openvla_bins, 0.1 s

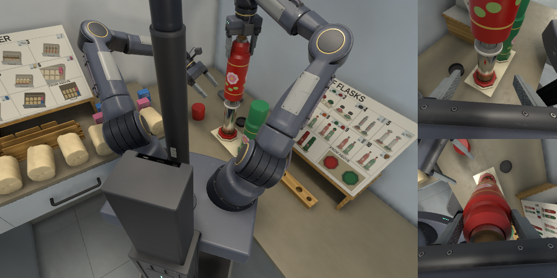R 111 -312 818, -4 68 73, 96 -18 22, 78. L 4 -218 997, 68 71 19, -48 63 -62, 89. Base. Camera 819, 4 -68 -73

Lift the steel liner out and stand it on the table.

123 134 119 128 124 124 154 128 128 128 128 128 128 207 128 128 128
